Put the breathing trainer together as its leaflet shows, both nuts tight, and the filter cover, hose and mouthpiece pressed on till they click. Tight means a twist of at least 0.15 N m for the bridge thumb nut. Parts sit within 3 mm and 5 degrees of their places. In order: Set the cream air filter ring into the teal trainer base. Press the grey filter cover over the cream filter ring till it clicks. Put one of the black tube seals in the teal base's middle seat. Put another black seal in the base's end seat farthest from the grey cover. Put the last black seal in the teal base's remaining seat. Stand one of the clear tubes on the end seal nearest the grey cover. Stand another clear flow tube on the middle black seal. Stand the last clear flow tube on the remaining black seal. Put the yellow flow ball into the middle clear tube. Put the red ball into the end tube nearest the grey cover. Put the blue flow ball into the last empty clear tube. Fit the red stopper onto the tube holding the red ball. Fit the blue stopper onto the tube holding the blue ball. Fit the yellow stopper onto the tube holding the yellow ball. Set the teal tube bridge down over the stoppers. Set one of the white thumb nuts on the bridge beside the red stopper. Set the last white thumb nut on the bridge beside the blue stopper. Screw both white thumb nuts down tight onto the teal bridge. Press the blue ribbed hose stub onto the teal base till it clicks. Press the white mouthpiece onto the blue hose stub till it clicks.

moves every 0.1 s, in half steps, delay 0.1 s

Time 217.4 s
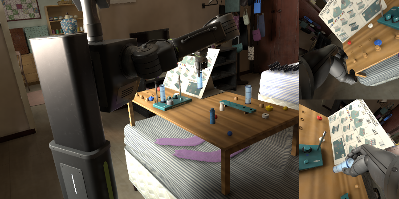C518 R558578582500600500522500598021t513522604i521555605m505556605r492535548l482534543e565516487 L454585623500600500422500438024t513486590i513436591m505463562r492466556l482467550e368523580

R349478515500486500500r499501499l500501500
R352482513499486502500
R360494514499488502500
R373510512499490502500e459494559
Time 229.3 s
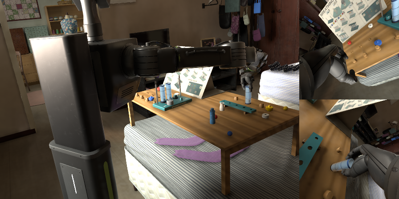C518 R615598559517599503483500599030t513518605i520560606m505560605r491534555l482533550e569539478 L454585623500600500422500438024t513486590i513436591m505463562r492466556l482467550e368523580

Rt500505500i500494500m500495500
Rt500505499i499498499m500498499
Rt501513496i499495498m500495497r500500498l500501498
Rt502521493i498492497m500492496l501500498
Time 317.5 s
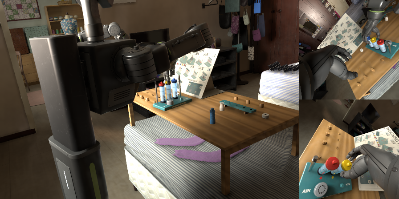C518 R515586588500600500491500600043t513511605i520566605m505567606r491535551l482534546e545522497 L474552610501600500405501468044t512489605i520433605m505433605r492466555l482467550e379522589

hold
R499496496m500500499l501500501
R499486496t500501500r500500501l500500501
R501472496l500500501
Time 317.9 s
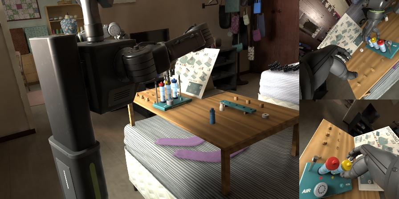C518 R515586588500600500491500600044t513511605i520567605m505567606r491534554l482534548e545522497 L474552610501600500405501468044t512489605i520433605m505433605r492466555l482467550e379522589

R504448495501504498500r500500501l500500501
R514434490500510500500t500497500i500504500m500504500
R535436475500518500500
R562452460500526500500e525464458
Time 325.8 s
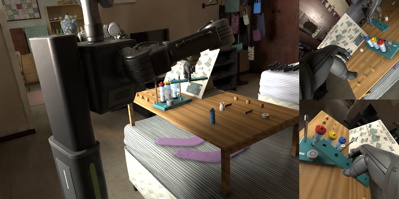C518 R540580574501600500483500598029t513518604i520560606m505560605r492536547l482535542e557520479 L474552610501600500405501468044t512489605i520433605m505433605r492466555l482467550e379522589

R411460544499450502500
R411464544500452500500
R414470543500458500500
R421480539502464501500
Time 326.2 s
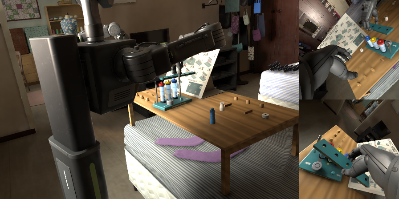C518 R529575580501600500460500592029t513518604i520560606m505560605r492536547l482535542e552522488 L474553610501600500405501468044t512489605i520433605m505433605r492466555l482467550e379522589

R439498529
R459512519502488501500
R476516509t500518495
R489516501
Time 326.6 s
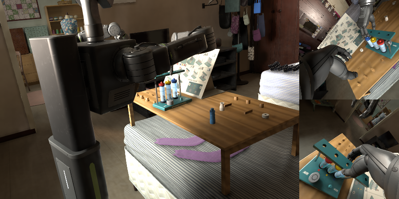C518 R517573587500600500443500582029t513518604i520560606m505560605r492536547l482535542e547525496 L474553610501600500405501468044t512489605i520433605m505433605r492466555l482467550e379522589

R496510499
hold
hold
hold
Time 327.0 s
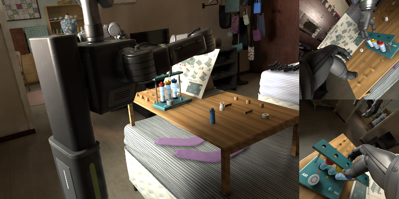C518 R515575588500600501443500582029t512518604i520559606m505560605r492536547l482535542e546526497 L474552610501600500405501468044t512489605i520433605m505433605r492466555l482467550e379522589

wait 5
Rt502518496i500490498
R500498494
hold
hold
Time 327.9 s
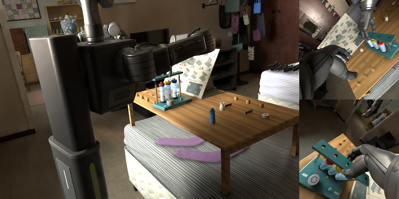C518 R515576588500600501443500582029t512518605i521559606m505560605r492536547l482535542e546526497 L474552610501600500405501468044t512489605i520433605m505433605r492466555l482467550e379522589

hold
R501498498
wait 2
R499500498500502500500
R498502499t503519496
R498504499502504501500
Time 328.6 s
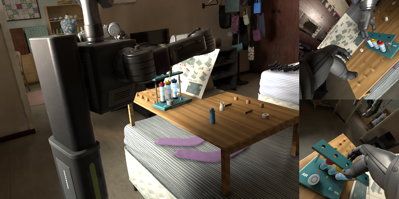C518 R515576588500600501443500582029t512518605i521559606m505560605r492536547l482535542e546526497 L474552610501600500405501468044t512489605i520433605m505433605r492466555l482467550e379522589

R499506502502506499500
R500508500
R500510500
R499512498
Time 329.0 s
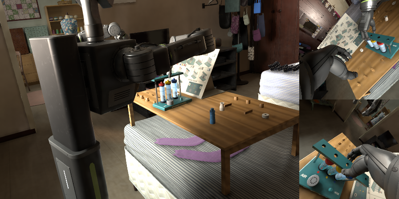C518 R515577588501600501445499584029t513518605i521559606m505559605r492536547l482535542e546526497 L474552610501600500405501468044t512489605i520433605m505433605r492466555l482467550e379522589

R499514498e496504505
R499514496
R501498498
hold
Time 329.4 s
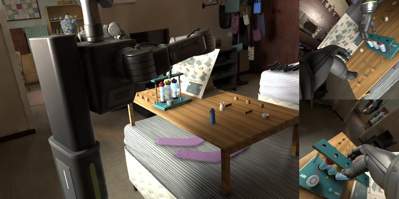C518 R515578588501600502446499584029t513518605i521559606m505559605r492536547l482535542e546526497 L474552610501600500405501468044t512489605i520433605m505433605r492466555l482467550e379522589

hold
hold
R499498496
hold
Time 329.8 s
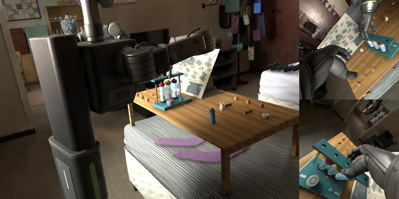C518 R515578588501600501446499584029t514518605i521559606m505559605r492536547l482535542e546526497 L474552610501600500405501468044t512489605i520433605m505433605r492466555l482467550e379522589

hold
R499494496
R499488496
R499486496
R501484498
hold
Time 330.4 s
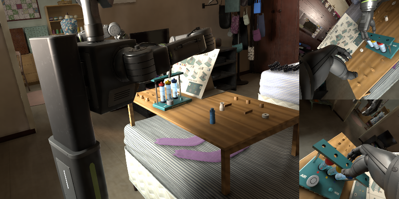C518 R515577588501600501446499584029t514518605i521559606m505559605r492536547l482535542e546525497 L474552610501600500405501468044t512489605i520433605m505433605r492466555l482467550e379522589

R501492498
hold
hold
R499498496
hold
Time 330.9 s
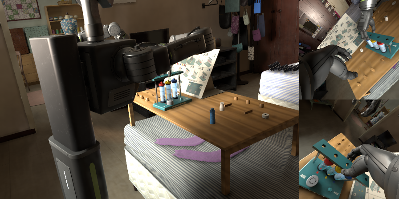C518 R515575588501600501446499584029t514518605i521559606m505559605r492536547l482535542e546525497 L474552610501600500405501468044t512489605i520433605m505433605r492466555l482467550e379522589

hold
R499500496499498502500
R499504496498496501500
R499508496496494501500
R499512498
R501512498
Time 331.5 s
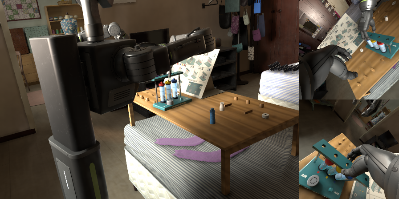C518 R515576588500600500444500583029t514518605i521559606m505559605r492536547l482535542e546526497 L474552610501600500405501468044t512489605i520433605m505433605r492466555l482467550e379522589

R501514498
R501514496
R499514496
R499514496
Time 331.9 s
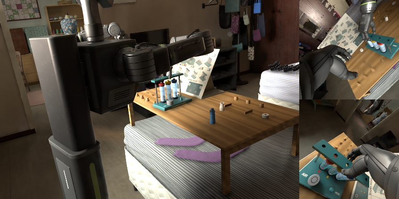C518 R515578588500600499443501582029t514518605i521559606m505559605r492536547l482535542e545527498 L474552610501600500405501468044t512489605i520433605m505433605r492466555l482467550e379522589

R499514496
R501514498
R501514498
R501514498
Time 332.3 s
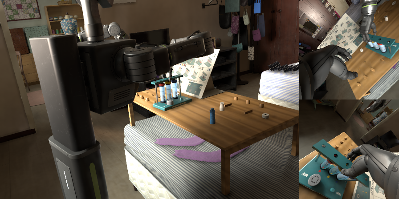C518 R515581588500600499443501582029t514518605i521559606m505559605r492536547l482535542e545529498 L474552610501600500405501468044t512489605i520433605m505433605r492466555l482467550e379522589

R499514496
R499512496
hold
R501498498t501519495i498490497m500492498
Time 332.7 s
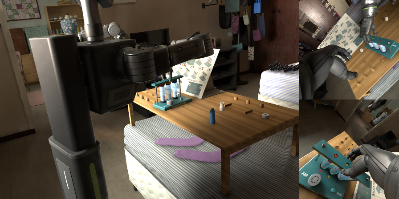C518 R515583588501600500443501582029t514518605i521559606m505559605r492536547l482535542e545530498 L474552610501600500405501468044t512489605i520433605m505433605r492466555l482467550e379522589

hold
hold
hold
R499498496
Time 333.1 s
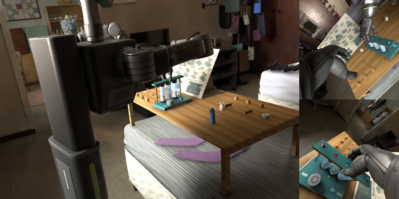C518 R515582588501600499443501582029t513518605i520559605m505559605r492536547l482535542e545530498 L474553610501600500405501468044t512489605i520433605m505433605r492466555l482467550e379522589

hold
Rt500512498i500494499m500495499
Rt500502500i500499500m500499500
Rt500499500i500501500m500501500
Rt500499500i500501500m500502500
Rt500499500i500502500m500502500
Rt500498500i500503500m500502500
Rt500493500i500507500m500507500r500499502l500499502
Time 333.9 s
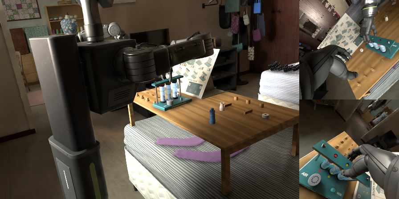C518 R515582588501600499443501582033t513515605i520561606m505561605r492536547l482535542e545530498 L474552610501600500405501468044t512489605i520433605m505433605r492466555l482467550e379522589

Rt500495500m500506500r500499503
Rt500497499r500497504l501498505
Rr500499505l500500503
R501494496l500500502
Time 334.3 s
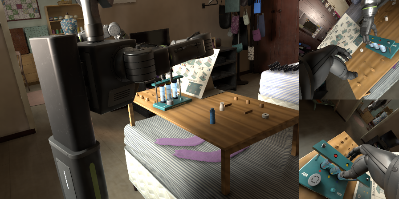C518 R515582588501600499443501582045t513510605i520568606m505568605r492534551l482533546e545530498 L474552610501600500405501468044t512489605i520433605m505433605r492466555l482467550e379522589

R501484496r500501503l500500501
R504468493t500501500r500500502l500500501
R512448487500504500500l500500501
R532440472500508500500l500500501
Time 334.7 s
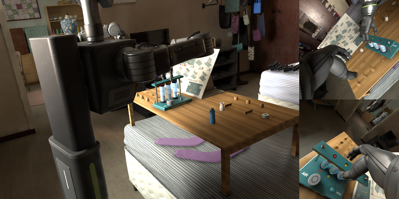C518 R516580588501600499443501582045t513510604i520568606m505568605r492534555l482533548e546529498 L474552610501600500405501468044t512489605i520433605m505433605r492466555l482467550e379522589

R559450451500514500500l501499502
R586474430501518502500e555476423
R605500417501522502500e561490408
R613520411499524502500e559500403
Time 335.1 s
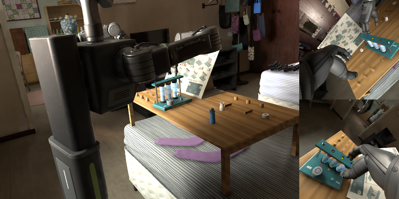C518 R522573583501600500448501586044t513511604i520568606m505568605r492534555l482533550e551524491 L474553610501600500405501468044t512489605i520433605m505433605r492466555l482467550e379522589

R616530408500524500500e554508399
R616536408498526499500
R616536408500526500500
R614536407500528500500
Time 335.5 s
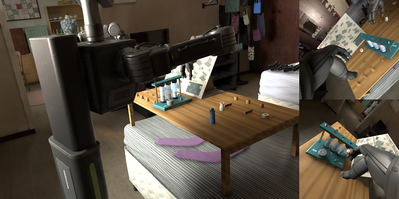C518 R542578567500600500461500592044t513511604i520568606m505568605r492534555l482532550e560525475 L474553610501600500405501468044t512489605i520433605m505433605r492466555l482467550e379522589

R616536406500528500500e527516404
R616538406498528499500
R616538406498530499500
R616538408498530499500
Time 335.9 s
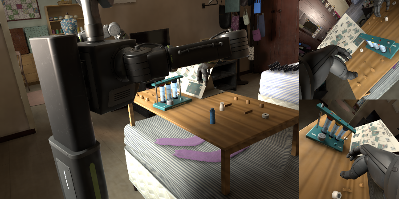C518 R560584553500600500476500597044t513511604i520568606m505568605r492534555l482532550e564527459 L474552610501600500405501468044t512489605i520433605m505433605r492466555l482467550e379522589

R616538408500530500500
R616538408500528500500e503518430
R616536408500528500500
R616536408500528500500
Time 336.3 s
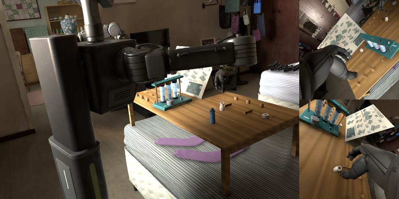C518 R578590539500600500491500600044t513511604i520568606m505568605r492534555l482532550e566531446 L474552610501600500405501468044t512489605i520433605m505433605r492466555l482467550e379522589

R616538408500528500500
R614538407500526500500
R613538409501524498500
R610536412501522498500e498520479
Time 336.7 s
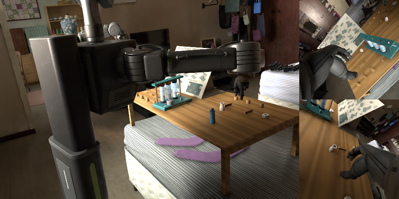C518 R596595525499600501506499600044t513511604i520568606m505568605r492534555l482532550e565534437 L474552610501600500405501468044t512489605i520433605m505433605r492466555l482467550e379522589

R600536420499520498500
R585536432498516499500
R566534447498512499500
R547532462500508500500
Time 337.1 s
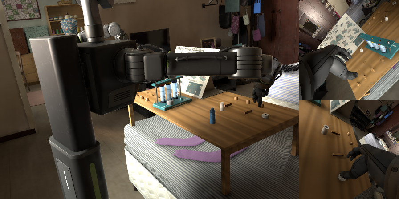C518 R610601514499600501515500599044t513511604i520568606m505568605r492534555l482532550e565538434 L474552610501600500405501468044t512489605i520433605m505433605r492466555l482467550e379522589

R528526475
R512518487
R504510493
hold
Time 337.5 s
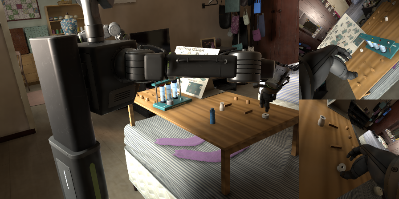C518 R616605509499600501518500598044t513511604i520568606m505568605r492534555l482532550e565541435 L474552610501600500405501468044t512489605i520433605m505433605r492466555l482467550e379522589

hold
hold
hold
R498498499
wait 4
R498498501
hold
hold
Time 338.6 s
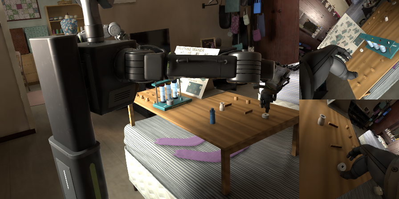C518 R616606509499600500518500598044t513511604i520568606m505568605r492534555l482532550e565541435 L474552610501600500405501468044t512489605i520433605m505433605r492466555l482467550e379522589

hold
R499510498
R499522498
R499534498
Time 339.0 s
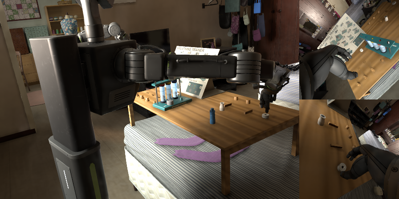C518 R616607509499600500518500598044t513511604i520568606m505568605r492534555l482532550e565541435 L474552610501600500405501468044t512489605i520433605m505433605r492466555l482467550e379522589

R499540498
R499536498
R499526498
R498516499
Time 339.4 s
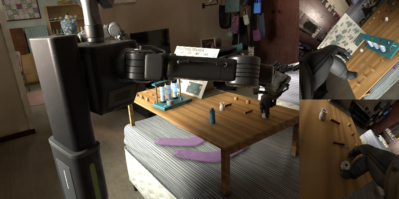C518 R616612509499600500518500598044t513511604i520568606m505568605r492534555l482532550e564544436 L474552610501600500405501468044t512489605i520433605m505433605r492466555l482467550e379522589

hold
hold
Rt499503500i500497500m500497500
Rt499505500i500495500m500495500
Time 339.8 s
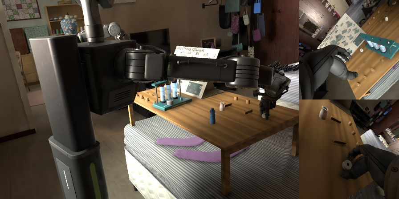C518 R616614509499600500518500598044t513511604i520568606m505568605r492534555l482532550e564546437 L474552610501600500405501468044t512489605i520433605m505433605r492466555l482467550e379522589

Ri500495500m500495500
Rt500504500i500494500m500495500
Rt500504500i500494500m500495500
Rt500504500i500494500m500495500
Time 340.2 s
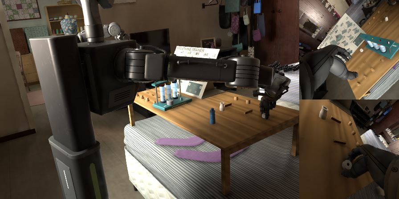C518 R616614509499600500518500598034t512516604i520562606m505562605r492534555l482532550e564546437 L474552610501600500405501468044t512489605i520433605m505433605r492466555l482467550e379522589

Rt500504500i500494500m500495500
Rt500504500i500494500m500495500
Rt500504500i500494500m500495500
Rt500501500i499498500m500499500
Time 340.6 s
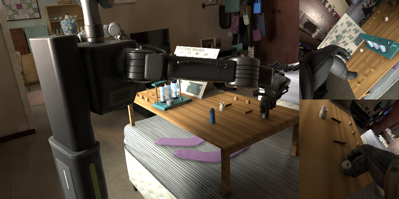C518 R616614509499600500518500598023t512519605i521554606m505556606r492534555l482532550e564546437 L474552610501600500405501468044t512489605i520433605m505433605r492466555l482467550e379522589

Rt501506499i499497499m500498499
Rt501512497i499495498m500496498r500500498l500500498
R499498498t501513497i499494498m500495498
R499490498r500500497l501500498
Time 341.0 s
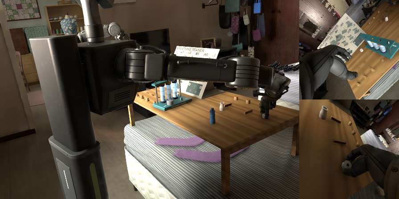C518 R616614509499600500518500598022t513520605i520553606m505555605r492534555l482532549e564546437 L474552610501600500405501468044t512489605i520433605m505433605r492466555l482467550e379522589

R496478499t501513497i499492498m500493498l501500498
R486462504r500500498
R473448515r500500498l500500498
R445440529e500452479
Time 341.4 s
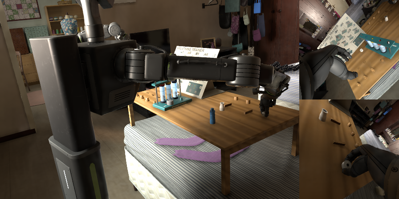C518 R615611510499600500518500598021t512520604i521553606m506555606r492534551l483533546e564544436 L474552610501600500405501468044t512489605i520433605m505433605r492466555l482467550e379522589

R418440544500502500500r500500498l500500498e500448479
R393444557
R378450565500502500500r499501498l500501499
R371454567500502500500
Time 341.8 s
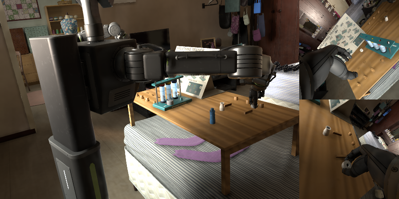C518 R604602517500600500519500598021t512520604i521552606m506555606r492534549l483533544e565537433 L474552610501600500405501468044t512489605i520433605m505433605r492466555l482467550e379522589

R366456568500502500500
R366456570502504501500e503460530
R366456570t502513497r500501499l500501499
R368456571501504502500
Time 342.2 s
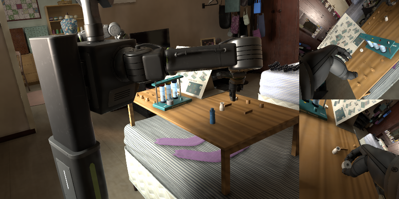C518 R586596526501600500520500598021t512520604i521552606m506555606r491534548l482534544e565531434 L474552610500600500405501468044t512489605i520433605m505433605r492466555l482467550e379522589

R368458569
R368458569499504502500
R368458569e499476579
R368456571e495470586
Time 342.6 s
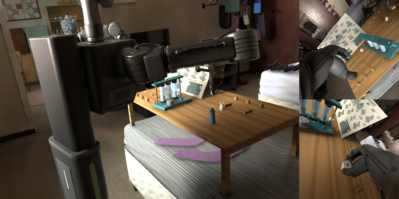C518 R566590538500600500522500598021t513520605i521552606m506555606r492535548l482534543e565527442 L474552610501600500405501468044t512489605i520433605m505433605r492466555l482467550e379522589

R368456571502502501500
R368456571502504501500
R368456569
R368456569e468472613
